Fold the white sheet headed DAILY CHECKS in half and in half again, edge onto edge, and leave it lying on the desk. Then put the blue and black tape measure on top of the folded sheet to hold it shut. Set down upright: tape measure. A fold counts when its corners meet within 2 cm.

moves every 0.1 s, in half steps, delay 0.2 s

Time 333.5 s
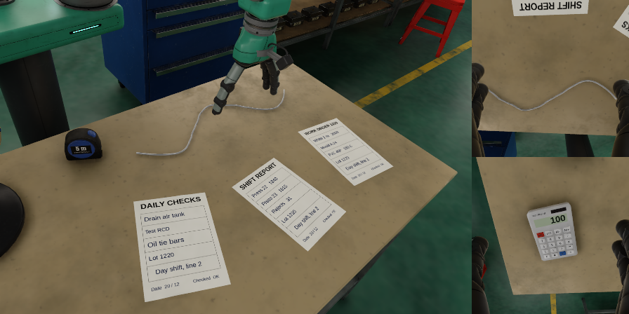C544 R419606292500600500575500566126t500425646i512574647m488574647e388525345 L520608402500600500425500434126t500575645i512426647m488426647e479519447

hold
R508498504t500506500i500494500m500494500
R519496508500502500500t500512500i500489500m500489500
R529494510500504500500t500511500i500489500m500489500
R534494514500504500500t500509499i500490499m500490499
R537496517500504500500t500507500i500489500m500489500
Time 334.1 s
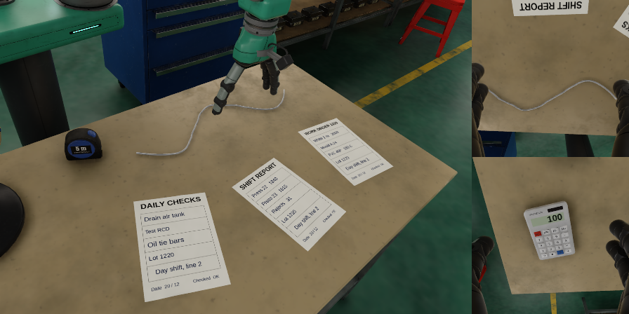C544 R422606293500600500576500565114t500434646i512565647m488565647e389525346 L520608402500600500425500434126t500575645i512426647m488426647e479519447

R540496522500504500500t500506500i500489500m500489500
R546496525500506500500t500506500i500488500m500488500
R551494529500506500500t500506500i500489500m500489500
R552496530500508500500t500507500i500489500m500489500
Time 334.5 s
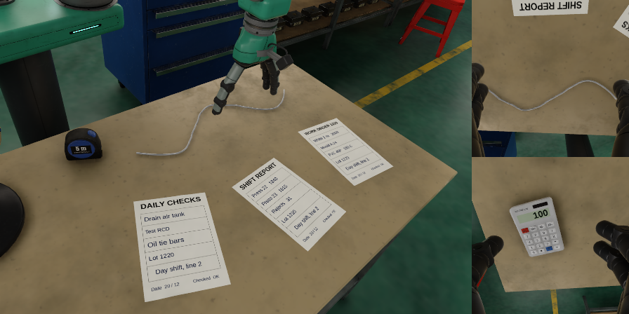C544 R430604297500600500578500563092t500443646i512552647m488552647e394526348 L520608402500600500425500434126t500575645i512426647m488426647e479519447

R553496534500508500500t500508500i500488500m500488500
R553496537502508499500t500509500i500488500m500488500
R552498540502508499500t500509500i500490500m500490500
R555502546500510500500t500509500i500495500m500495500
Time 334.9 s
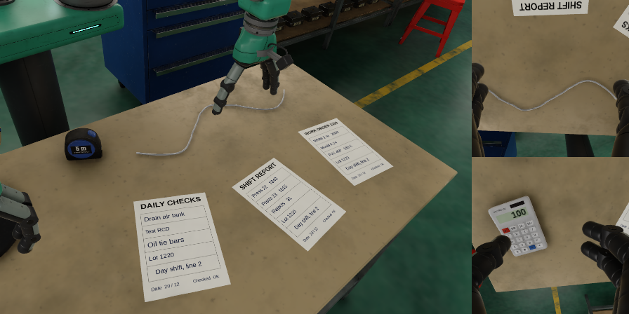C544 R441603304500600500581501558070t500451646i512538647m488538647e402526352 L520608402500600500425500434126t500575645i512426647m488426647e479519447

R554504549500510500500t500509500i500497500m500497500
R557502549500510500500t500507500i500499500m500499500
R559502548500510500500t500507499i500492499m500492499
R560502549500510500500t500502500i500499500m500499500
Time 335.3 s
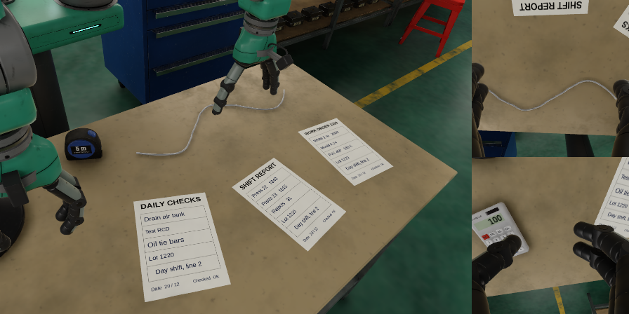C544 R453604313500600500585500553052t500462646i512531647m488531647e409526358 L520608402500600500425500434126t500575645i512426647m488426647e479519447

R557504549502510499500t500504499i500498499m500498499
R557508546502512499500t500503500i500503500m500503500
R556514542500512500500i500502500m500502500
R558522541500512500500
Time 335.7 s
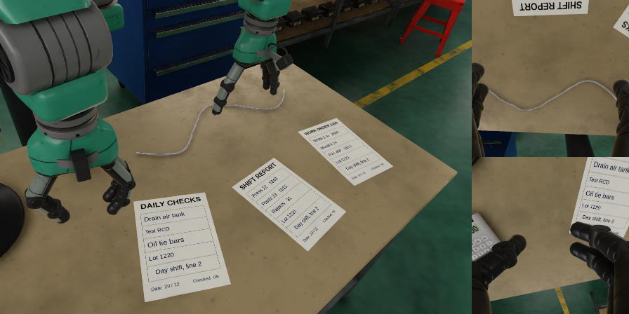C544 R466604324500600500589500546044t500467645i512528646m488528646e417529364 L520608402500600500425500434126t500575645i512426647m488426647e479519447

R555530540499510498500
R551536539499510498500
R546536535500510500500
R541536529500510500500
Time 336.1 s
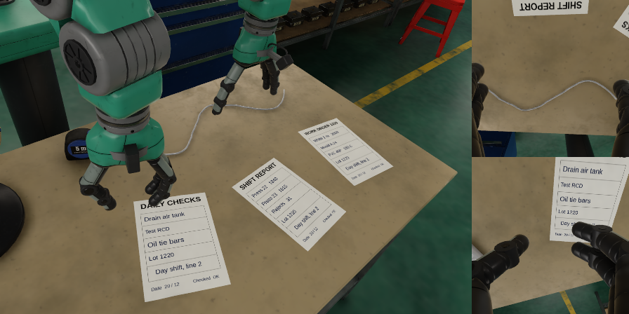C544 R478609333500600500592500538043t500469645i512530646m488530646e426534369 L520608402500600500425500434126t500575645i512426647m488426647e479519447

R537534521499508498500
R534536517499506498500
R531540516502504499500
R526540513502504499500
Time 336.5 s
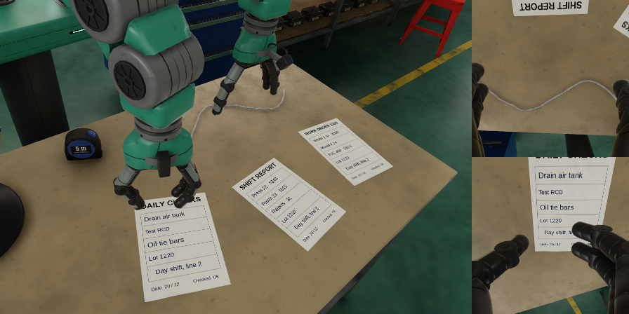C544 R486617338500600500595500532043t500469645i512530646m488530646e433542372 L520608402500600500425500434126t500575645i512426647m488426647e479519447

R522538508499504498500
R519536508499504498500
R516532508500504500500
R511522504
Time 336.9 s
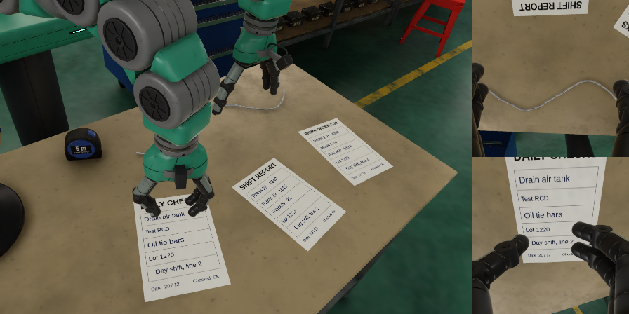C544 R492625341500600500596500529043t500469645i512530646m488530646e437551373 L520608402500600500425500434126t500575645i512426647m488426647e479519447

R504510502
hold
hold
R500500500
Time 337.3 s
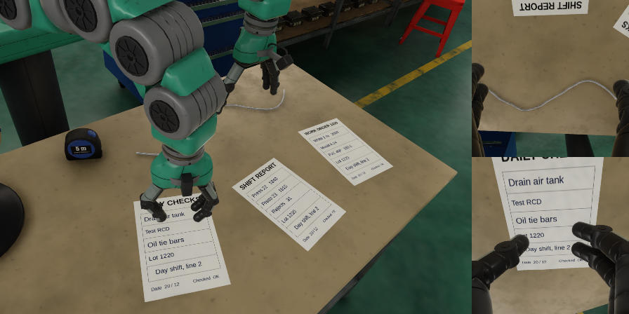C544 R493629341500600500596500527043t500469645i512530646m488530646e439556373 L520608402500600500425500434126t500575645i512426647m488426647e479519447

R502506499
R502512499
R500520500
R500524500500500497500
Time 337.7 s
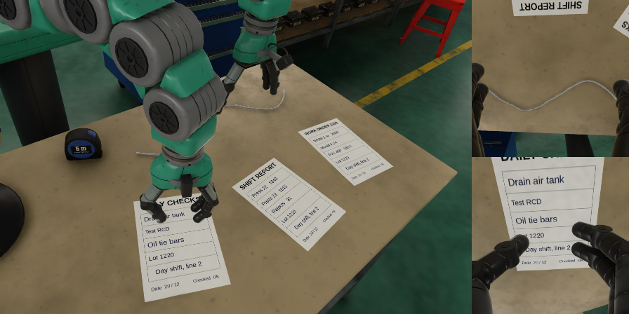C544 R493630341500600500596500527043t500469645i512530646m488530646e439556373 L520608402500600500425500434126t500575645i512426647m488426647e479519447

R500526500
R502526499
R501530502
R500530500
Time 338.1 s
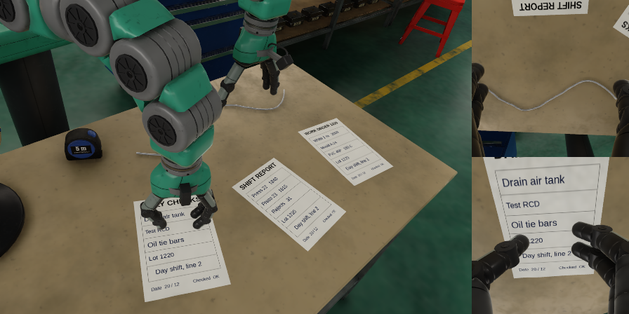C544 R494635341501600500596499527043t500469645i512530646m488530646e439556373 L520608402500600500425500434126t500575645i512426647m488426647e479519447

R500528500
R500526500500500497500
R501520502
R500514500
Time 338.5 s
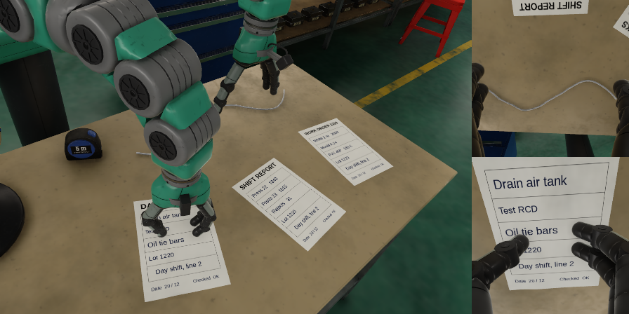C544 R494642342501600501596499527043t500469645i512530646m488530646e439560373 L520608402500600500425500434126t500575645i512426647m488426647e479519447

R498510501
hold
hold
hold
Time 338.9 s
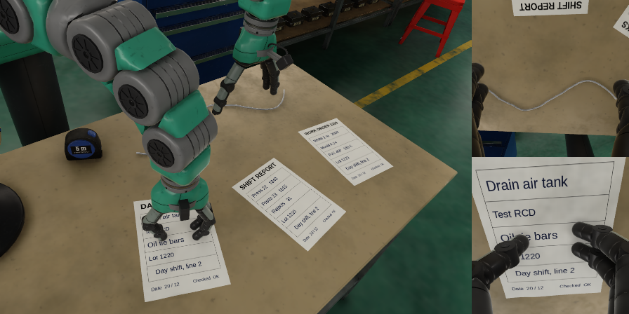C544 R494645342502600501596498527043t500469645i512530646m488530646e439560373 L520608402500600500425500434126t500575645i512426647m488426647e479519447

hold
R500504500
R500506500
hold
R500504500
R500504500
